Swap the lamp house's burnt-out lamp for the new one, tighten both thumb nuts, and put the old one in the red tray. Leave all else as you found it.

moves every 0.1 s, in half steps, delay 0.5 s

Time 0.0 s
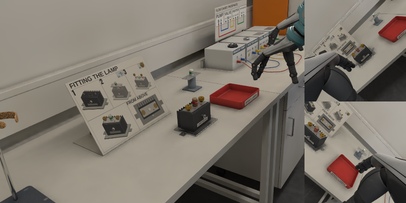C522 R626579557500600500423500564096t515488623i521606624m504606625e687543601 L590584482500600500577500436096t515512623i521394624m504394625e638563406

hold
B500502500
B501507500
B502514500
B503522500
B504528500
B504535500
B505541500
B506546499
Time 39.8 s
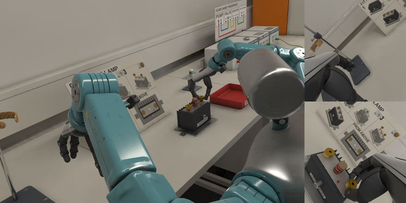C522 R539622549501600500412501547022t515528624i524566625m506565625e632592539 L456592396500600500577500436096t515512623i521394624m504394625e504578323

R498502500500612498500t500504500i500497500m500496500
R498502498500612498500t501510498i499495499m500495499e401480467
R498502498500570498500t503528490i498487496m500487495
R498502500500484498500t504536484i498484494m499485492e513490496
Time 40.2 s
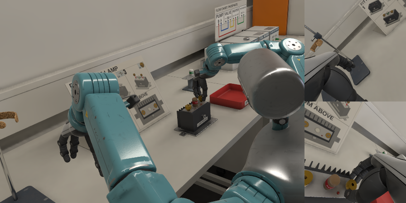C522 R539622549500600500474500597025t515527624i524566625m506567625e621581536 L456592396500600500577500436096t515512623i521394624m504394625e504578323

R502500500498416500500t504528488i498487495m499487493
R502500500498390500500t504528488i498486495m500486494
R502500502498386500500t503526490i498488496m500488495
R502500502500386502500t502523491i498489496m500490496
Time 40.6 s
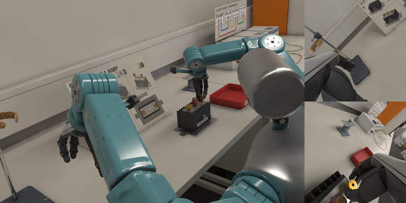C522 R539622549500600500551500586018t515530624i523563625m506564625e600574530 L456592395500600500577500436096t515512623i521394624m504394625e504577323

R500500502500386502500t502519493i498492497m500492497
R500500502500386500500t501515495i499494498m500494498
R502502502500388500500t500512497i499495499m500496499e557548511
R502500502500390502500
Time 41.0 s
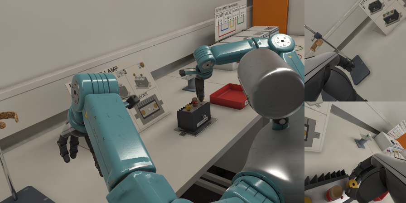C522 R539622549501600500496500600016t515531623i524562624m506562624e610575532 L456592395500600500577500436096t515512623i521394624m504394625e504578323

R500500502498392502500t500512497
R500502502498392500500t500511497
R500502502500418502500t500507498i500496499m500497499
R500502502500496502500t500502500i500499500m500499500
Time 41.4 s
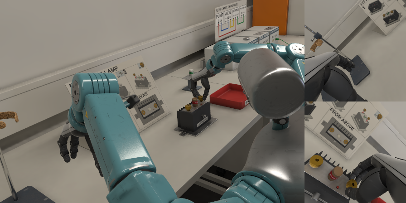C522 R539622549501600500424501565017t516531623i524562624m506563624e628587538 L456592396500600500577500436096t515512623i521394624m504394625e504578323

R500502500500568500500t500499500i500501500m500501500e521484491
R500500500500600500500t500499500i500502500m500502500
R498500498500606502500t500498500i500502500m500502500
R498500498500608502500t500498500i499502500m500502500e473454487
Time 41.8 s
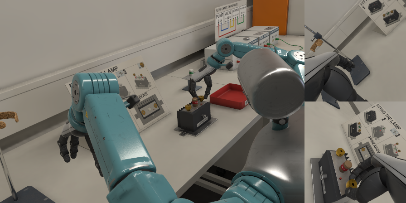C522 R539622549501600500400501494017t516531624i523563625m506563625e630594540 L456592396500600500577500436096t515512623i521394624m504394625e504578323

R498500500500610502500t500499500i499500500m500501500
R498498500502612500500
R498500500500612500500i501500500
R496500499500612500500i501501500
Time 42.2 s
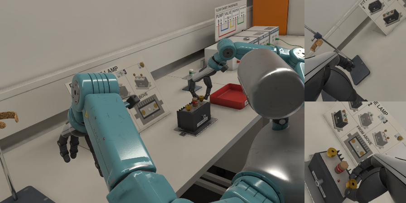C522 R539622549501600500408501540021t516529624i524565625m506565625e632592539 L456592396500600500577500436096t515512623i521394624m504394625e504578323

R498500500500612498500t500502500i500498500m500498500
R498500498500612498500t500505499e399476469
R498502498500596500500t501519494i499491497m500492497e416474463
R498502498500520500500t504533486i498485494m499486493
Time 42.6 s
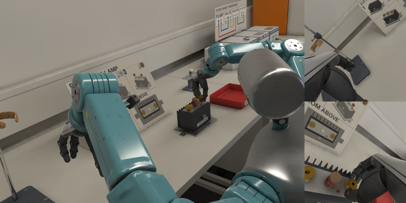C522 R539622549500600500466500594023t515528624i523566625m506566625e622582536 L456592396500600500577500436096t515512623i521394624m504394625e504578323

R500500500500438500500t504529488i498487495m499487494
R502498500498396500500t504529488i498486495m499486494
R502498500500388500500t504530487i498485495m500486494
R500498502500388500500t503528488i498486495m500488495
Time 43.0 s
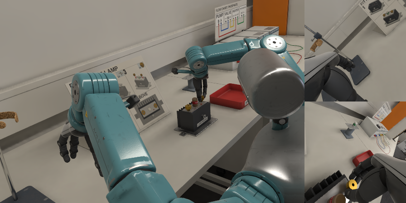C522 R539622549500600500545500589020t515529624i523564625m506565625e602575531 L456592396500600500577500436096t515512623i521394624m504394625e504577323

R502498502500388500500t503525491i498489497m500490496
R500500502500388500500t502520493i498491497m500492497
R500500502498388500500t501517495i498493498m501494498e563552514
R500500502498388502500t500512496i499495498m501496498
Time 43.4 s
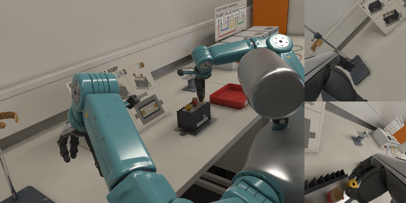C522 R539622549500600500504500600015t515532623i524562624m505563624e608575532 L456592396500600500577500436096t515512623i521394624m504394625e504578323

R500500502500390502500t500508498i499497499m501498499
R500500502500394502500t500507498
R498500504498398502500t500511497i499495499m500495499e472516511
R498500502498428502500t501519494i498491497m499492497
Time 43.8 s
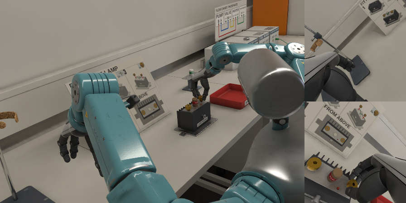C522 R539622549501600500429500571016t516532624i524562625m505563624e626586538 L456592396500600500577500436096t515512623i521394624m504394625e504578323

R498500502500468502500t501520493i498490497
Rm500492497
Rt500519494
R498500502500504500500t500516495i499492498m500494498
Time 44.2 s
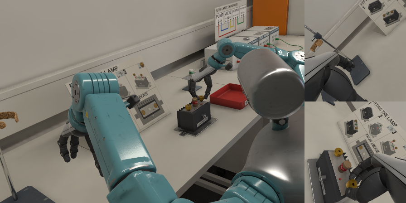C522 R539622549501600500400501499018t515531624i524563625m506564624e631595540 L456592396500600500577500436096t515512623i521394624m504394625e504578323

R498500502500536500500t500507498i500497499m500497499
R500502502498578500500t500500499i500501500m499500500
R500502502498602500500t500499500m500501500
R500502500500606500500t500499500i499502500m500502500e505470489
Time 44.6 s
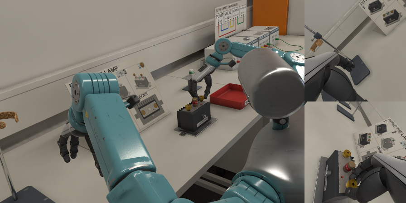C522 R539622549500600500403500476016t516531624i523563625m506563624e628595541 L456592396500600500577500436096t515512623i521394624m504394625e504578323

R498502498500608500500t501498500i499502500m500503500
R498498500500610502500t501501500i500500499m500500499e459450487
R498498500500612500500t501501500i500499500m500499500
R498498500502612500500m500499500e420444480
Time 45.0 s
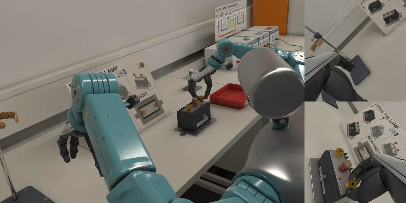C522 R539622549500600500401500513019t515530624i524564625m506563625e631595540 L456592396500600500577500436096t515512623i521394624m504394625e504578323

R498498500502612500500
R498500500500612500500t499500500i501501500m501501501e403456470
R498502500498612498500
R498500500500610498500t501512497i500495499m500496499e402476463
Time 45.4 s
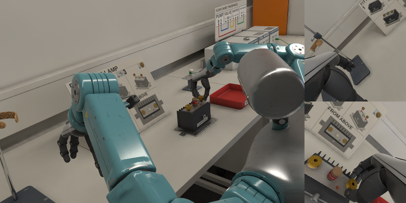C522 R539622549500600499441500580022t516528624i523565624m506565624e628587538 L456592396500600500577500436096t515512623i521394624m504394625e504578323

R498500500500554498500t503528491i498487497m499488495e451480474
R500500500500466500500t505540481i497481493m499482491
R502500500498408500500t504532486i498487495m499485493
R504500501498390500500t503528488i498489496m499487494
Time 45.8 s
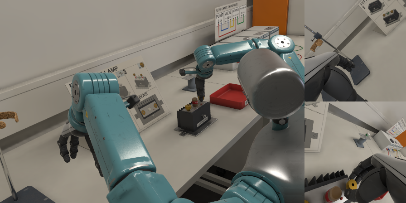C522 R539622549499600500519500598023t515527624i524565625m506565625e610577533 L456592396500600500577500436096t515512623i521394624m504394625e504578323

R502500502500386500500t500524491i499491497m500490496
R504500502500386500500t498520493i499493498m501492497
R504500502500386500500t497515495i499495499m501495498
R504500502498386500500t496511496i499497499m500496498
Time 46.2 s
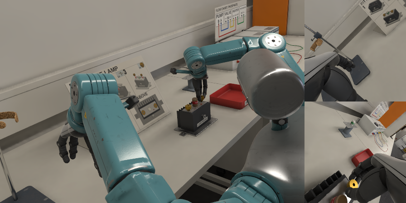C522 R538622549500600500532500595015t516532624i523561624m506563624e601573529 L456592395500600500577500436096t515512623i521394624m504394625e504578323

R501500504498388500500t497507498i499499499m500498499
R501500504500390502500t497504499i500499499e529540510
R501500504500392502500t498510497i499496499m500494498
R501500506500392502500t499518494i499492498m500491496
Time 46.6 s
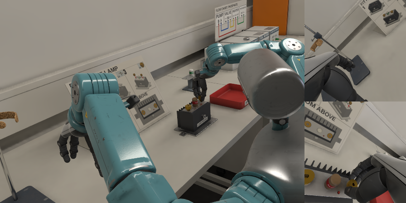C522 R539622549500600500453500588016t517532624i524562625m506563625e621581536 L456592395500600500577500436096t515512623i521394624m504394625e504578323

R499500506498432504500t500510497i499496499m500495498
R499500504500514502500t501500500i500500499m500499500
R499500504500578500500t500498500i500502500m500501500e524480489
R500500502500602502500t499498500i500502500m500502500
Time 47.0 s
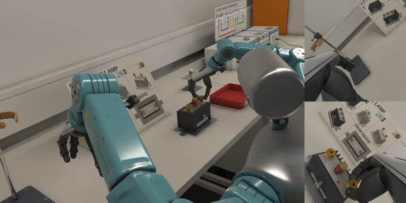C522 R539622549501600500403501526018t515531624i524563624m506565625e631592539 L456592396500600500577500436096t515512623i521394624m504394625e504578323

R500500500500606502500t499498500i500502500m500503500
R498500500500610500500i500502500
R496498498500612500500t500501500i500499500m500499500e445444485
R496498498502612502500t500501500
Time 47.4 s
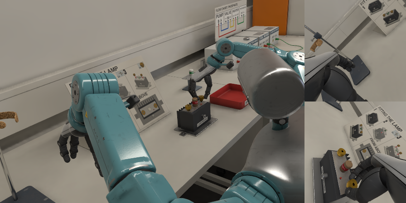C522 R539622549501600500400501506019t516530624i524564624m507565625e630595541 L456592396500600500577500436096t515512623i521394624m504394625e504578323

R498500500502612500500i500498500e414444475
R498502500500612500500
R498500500500612500500t500499500i500499501m500498500
R498502500500612498500t501507498i499499500m500497499e399478467
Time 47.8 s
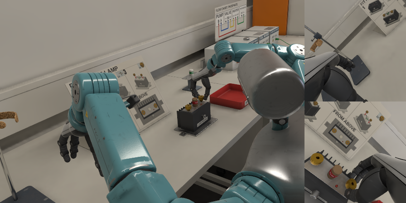C522 R539622550501600499434501575024t516528624i524566624m507568625e629588538 L456592396500600500577500436096t515512623i521394624m504394625e504578323

R498502498498584498500t502524492i498492497m499490496
R498500498500502500500t505538483i498484494m499484493
R502500500500426500500t506539481i498483493m499482491
R504500502498394500500t505537482m499482491
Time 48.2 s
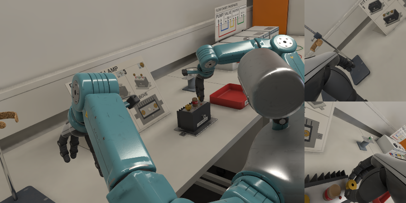C522 R539621549499600500511500599023t515527624i524564625m507566625e612577533 L456592396500600500577500436096t515512623i521394624m504394625e504577323

R500500502498388500500t501535484i497484494m499484493e599530529
R500500502500386500500t497530487i497487496m500487495
R502500502500384500500t492523490i498490497m501491496
R500500502500386500500t487515494i499494498m501494497e578552518
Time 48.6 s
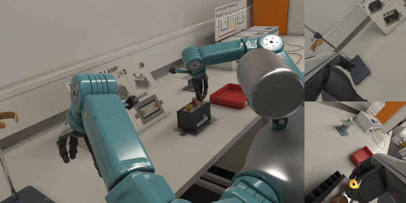C522 R539622549500600501539500592016t516532623i524562624m506563624e600574530 L456592395500600500577500436096t515512623i521394624m504394625e504578323

R504500502500388500500t491508497i500498499m500496498
R507498505498390502500t491503499i500501500m500498499
R507498507498390502500t491499501i500503501m501499500
R505498509500392502500t490499501i500500501m501497499
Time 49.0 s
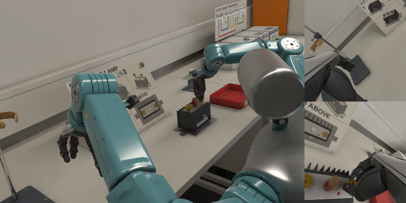C522 R539622549500600500460500592010t526536623i523561624m505561624e619580536 L456592396500600500577500436096t515512623i521394624m504394625e504578323

R505498511500400502500t490500501i500499500m500496499e475514509
R504500513499436504500t490499501
R501500510499474504500t490498501m500496499
Rt489496502i500501501m500497500
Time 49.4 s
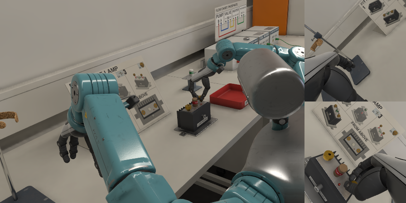C522 R538622548501600500406501534006t526540621i523560623m506563624e631591539 L456592395500600500577500436096t515512623i521394624m504394625e504578323

Rt489495502m500498500
Rt489496501
Rt489501499i500498499m500496498
Rt490505498i500496498m500494497
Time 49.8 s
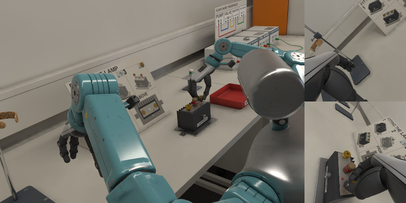C522 R539621548500600500403500477006t527540622i523560624m506563625e628594541 L456592395500600500577500436096t515512623i521394624m504394625e504578323

R500498512i500496499
R500496512500500500500m500494498
R500490512
R501486510t490504499m500493498
R501480510i499497499
R501478508
R499480508t491506498
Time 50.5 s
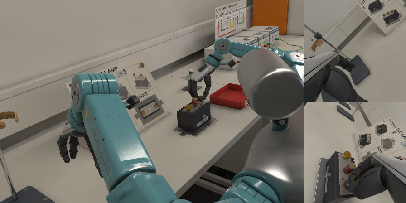C522 R539621548500600500403500476005t527541622i523559624m506562625e628595541 L456592395500600500577500436096t515512623i521394624m504394625e504578323

R499488506t493505498
Rt494506498i500499500m499493497
R500496500
Rt498491504i501503502m500502503
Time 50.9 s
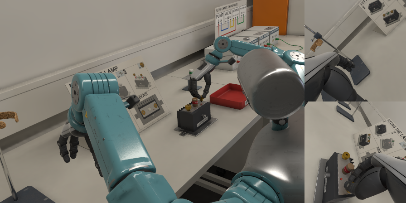C522 R539619548500600499403500476005t525540622i523558624m507563626e627594541 L456592395500600500577500436096t515512623i521394624m504394625e504578323

Rt499494504i501500502m500500503
Rt499490503i501504501m500506502
R500498500t500488501i500508500m500510500
R500496500t500485500i500512500m500514500
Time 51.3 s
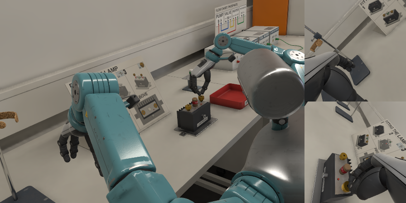C522 R539617549500600500403500477000t517545621i523557624m506555623e626593541 L456592396500600500577500436096t515512623i521394624m504394625e504578323

R500498500500504500500
R500502500500510500500
R500504500500518500500t500498500i500502500
R498504500500524500500
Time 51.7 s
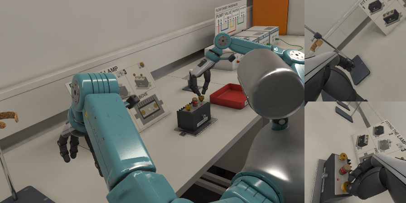C522 R539616549500600500403500476008t515536625i524559625m506559625e626593541 L456592396500600500577500436096t515512623i521394624m504394625e504578323

R498504498500528500500
R500506498500532500500
R500508500500534500500
R500508500500534500500
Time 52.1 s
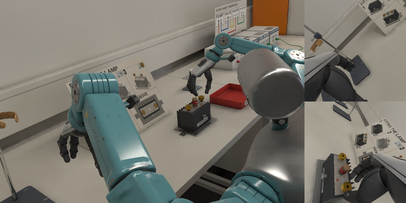C522 R539616549500600500402500481032t515523624i524570626m506571626e627593541 L456592396500600500577500436096t515512623i521394624m504394625e504578323

R498508500502532500500e511492495
R498512500500528500500e509490495
R500512500500524500500
R500512500500522500500
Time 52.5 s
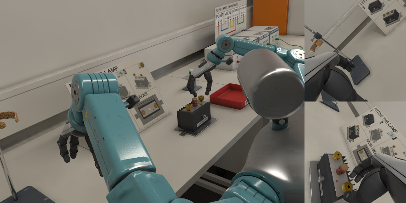C522 R539618549500600500400500503033t515523625i524571626m506571626e629593540 L456592396500600500577500436096t515512623i521394624m504394625e504578323

R502508500500516500500
R502506500500510500500
hold
R500502500500502500500
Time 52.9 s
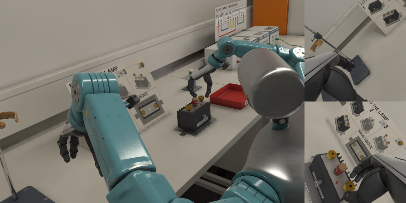C522 R538620549500600500403500526033t515523625i524571626m506571626e631591539 L456592396500600500577500436096t515512623i521394624m504394625e504577323

hold
hold
R502500500500542500500t500502500i500498500m500498500
R502500498500582500500t500506499i500497499m500497499
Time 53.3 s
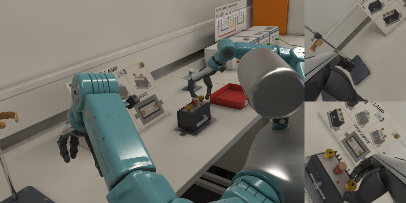C522 R539621549500600500407500536033t515523625i524571626m506571626e632591539 L456592396500600500577500436096t515512623i521394624m504394625e504578323

R501500496502598500500t500502500i500498500m500498500
R498500498502600500500t500502500i500498500m500498500
R498500502500602500500t501507499i500497500m500497499
R498498500500602500500t500501500i500499500m500499500
R498500500500602498500t500508498i500496499m500496499
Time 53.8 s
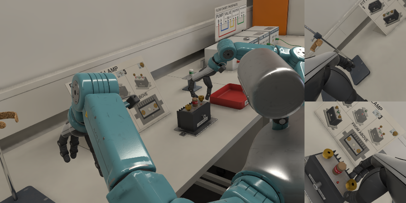C522 R539622549500600499412501547032t515523625i524570626m506571626e632590539 L456592396500600500577500436096t515512623i521394624m504394625e504578323

R498500500500600498500t499498500i500498500m500499500e409472474
R498502500500600498500t500503500m500499500e412470465
R500500500500586498500t502520494i499491498m500492497e428474465
R500498502502514498500t505537483i497482493m499484492
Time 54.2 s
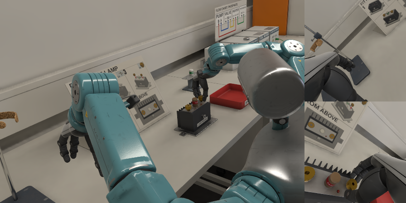C522 R539622549499600500466500594024t515528624i524567625m506567625e620582537 L456592396500600500577500436096t515512623i521394624m504394625e504577323

R501498504502434500500t506539479i497481492m499482491
R503498504500396502500t505535483i498482493m500484493
R501498504500388500500t501531486i498484494m501488495
R501498504500386500500t496527489i498487496m500490497
